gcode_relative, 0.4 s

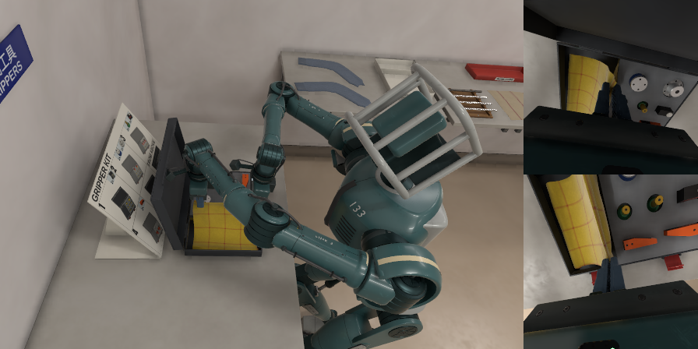R 362 -129 112, 17 0 -99, 4 -100 1, 2. L 519 -118 114, 0 0 -100, 4 -100 0, 7. Base. Camera 403 620 999, -6 -70 -71, -100 -1 9

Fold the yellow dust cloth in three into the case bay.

T1 G91 G1 X1.7 Y-8.3 Z8.9 A0.0 B0.0 C0.0 S0.0
T2 G91 G1 X0.4 Y-9.8 Z8.0 A0.0 B0.0 C0.0 S5.7
